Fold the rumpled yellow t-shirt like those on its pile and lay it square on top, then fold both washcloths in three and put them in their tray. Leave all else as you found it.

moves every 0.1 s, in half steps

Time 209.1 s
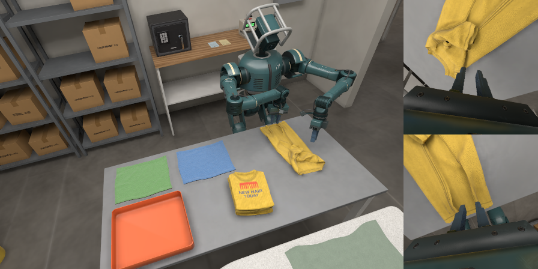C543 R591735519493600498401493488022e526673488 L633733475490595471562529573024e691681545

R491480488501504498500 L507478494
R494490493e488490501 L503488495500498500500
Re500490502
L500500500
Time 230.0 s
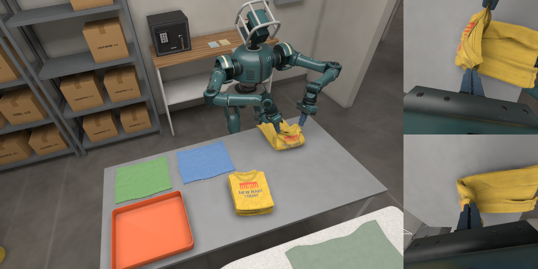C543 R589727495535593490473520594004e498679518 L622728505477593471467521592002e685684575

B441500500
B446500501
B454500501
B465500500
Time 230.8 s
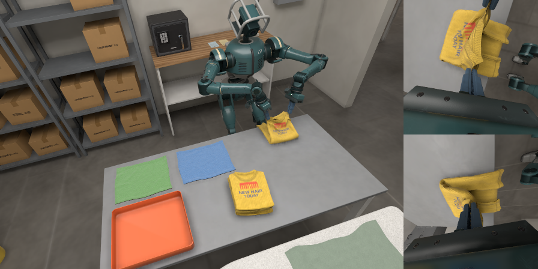C543 R581727521535593490473520594004e490679547 L615727531477593471467521592002e676684604

B499500500
hold
hold
hold
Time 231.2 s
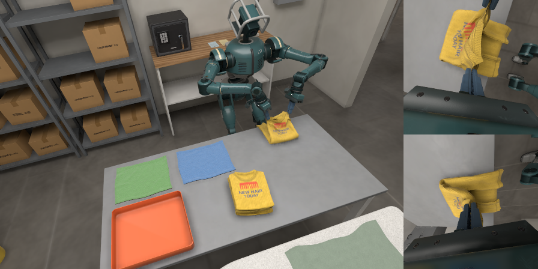C543 R581727521535593490472520594004e490679547 L615727532477593471467521592002e676684604

R499504502498500499500 L499504504498500499500
R496506509493502497500 L496506511493500497500
R494508512491502498500 L496508517491498498500
R494510512491502496500 L496510519491498498500
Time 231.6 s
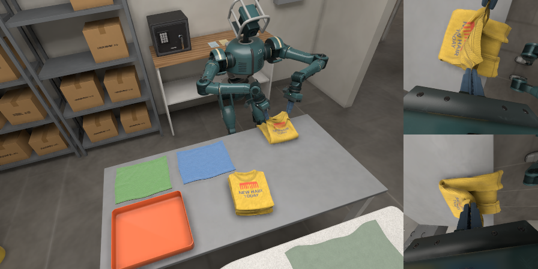C543 R580728523537592485474525593004e487680548 L614729534479592466467526591002e678684606

R493512512489502496500 L494512520489498496500
R491514512487502497500 L492512518487498497500
R491516514487502495500 L490516519487498495500
R491520514487502495500 L490518521487498495500
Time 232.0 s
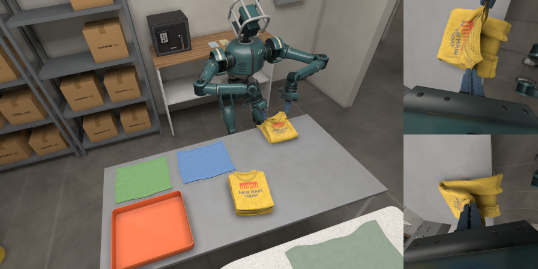C543 R578732526540589476476535591004e483681549 L612732539483589457466536587002e680686609

R493522514484504493500 L492520520485498495500
R495520513484504493500 L492520518483498496500
R495520513484502493500 L494522518483498496500
R495524513484502493500 L495524515483496496500
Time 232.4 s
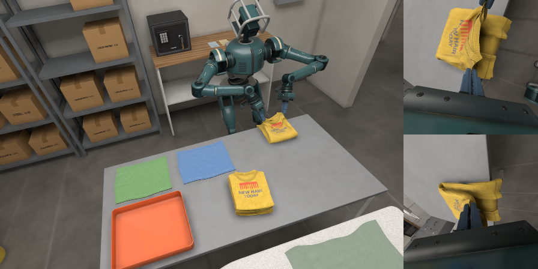C543 R577737529543583464480547586004e479685551 L611737543486583445466548581002e682690613

R495524513484502493500 L493522514483496496500
R494522510482502494500 L493520514483498496500
R494522510484504493500 L496522511485498495500
R494522510487504495500 L498522511485498497500
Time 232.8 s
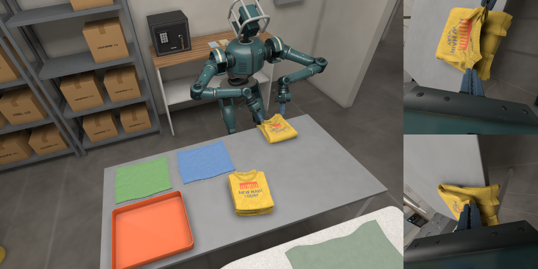C543 R576742531546576454485558580004e476690553 L610742545490575435466559573002e682695615

R496520507487502495500 L498520509485498497500
R496516507487502495500 L498518509487498497500
R497514507488502494500 L497516507489498496500
R499514504489502496500 L499514506489498498500
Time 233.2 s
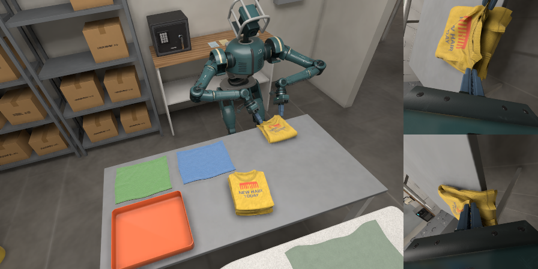C543 R575745532548569446489566574004e475695555 L609745547493569428467566567002e682700617

R501512504491500496500 L499512504491498498500
R503508503493500497500 L500510502493500497500
Re504502499 L500504502496500499500
L500502502
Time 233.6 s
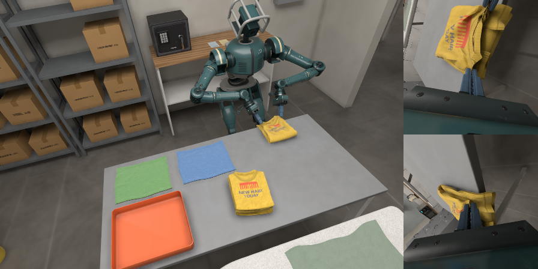C543 R575747533549566443490569572004e475698555 L609747548493566425467570564002e681703618

hold
hold
hold
L500498500
Re500504498 Le503498495
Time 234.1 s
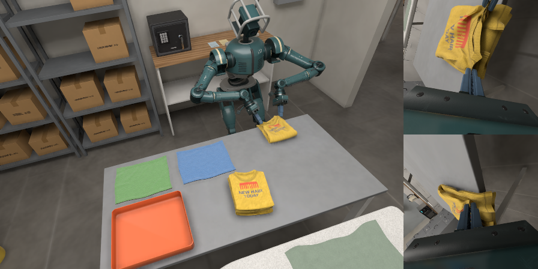C543 R575747533549566443490569572004e475698555 L609747548494566425467570564002e681703618

R500498500e497508497 Le503504495
Re497512497 Le503514497
Re497514497 Le503516497
Re497516497 Le503516495
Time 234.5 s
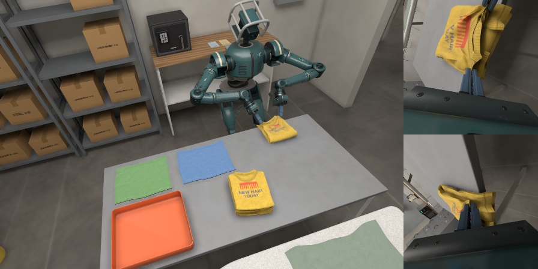C543 R575747533549566443490569572004e474700554 L609747548494566425467569564002e682705617

Re499516496 L500498498e503516495
R500500500e499516496 Le503516495
Re499516496 Le503516495
Re500514498 L500500500e503516497
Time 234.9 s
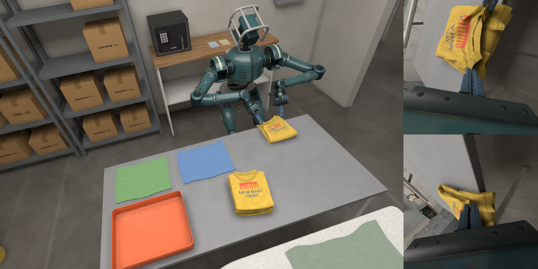C543 R575747533549566443490569572004e474704554 L609747548494566425467570564002e683709616

R500502500e500510498 L500500500e501512498
Re500506498 Le501504498
hold
hold
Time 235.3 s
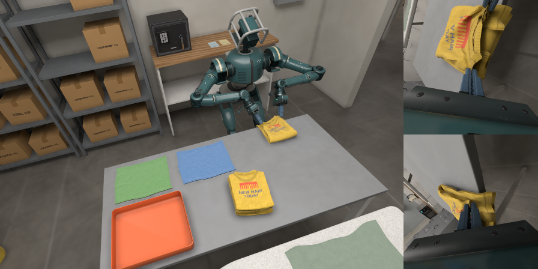C543 R575747533549566443489569572004e474705553 L609747548494566425467569564002e683710616

hold
hold
R499502502498498500500 L499502502500502500500
R496500507 L497502505500504498500
R493500512498496500500 L497502507499506496500
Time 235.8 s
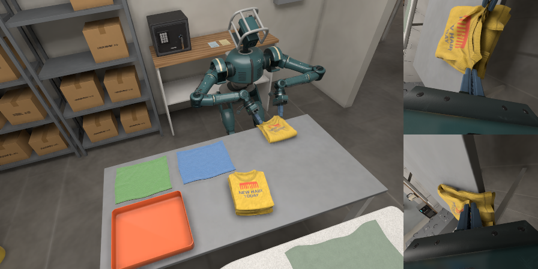C543 R575747534549566443489570571004e474705554 L609747548493566425468570564002e683710616

R491500514497494503500 L497502507499506496500
R491502516497492503500 L498502509499508496500
R491504516497492503500 L496502509499508496500
R490504517497492503500 L496500509499508496500
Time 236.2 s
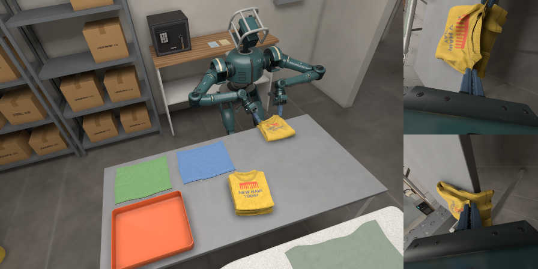C543 R573747537551565444484571568004e471705555 L608748550491566425474571565002e684710617

R491502512497494503500 L497500507499506496500
R494502510497494503500 L499500506500506498500
R497502507 L499500506500504498500
R499500504500498500500 L499500502500502498500
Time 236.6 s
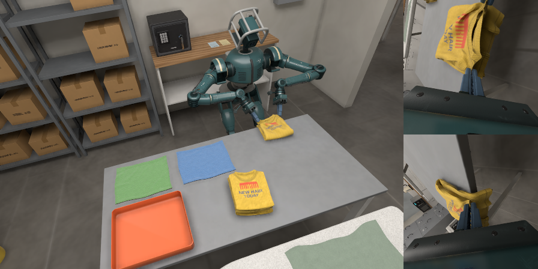C543 R571747539552565445480572566004e469705556 L608748551489565425478572566002e685709618

hold
hold
hold
hold
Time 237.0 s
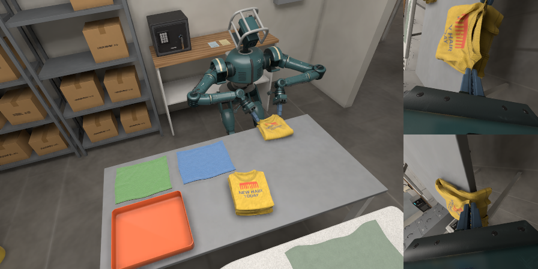C543 R571747540553565445479572566004e469705556 L608748551489565425479572566002e684709618

hold
hold
hold
hold
